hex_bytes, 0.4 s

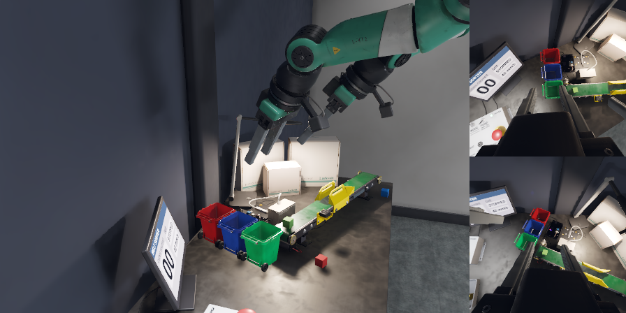R 151 272 864, -58 77 27, 42 0 91, 48. L 41 280 773, -31 86 41, 67 -10 73, 40. Base. Camera 562, -1 35 94, 100 2 0

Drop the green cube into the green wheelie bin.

71480091F8008008006667467D99418008008008008027FC800
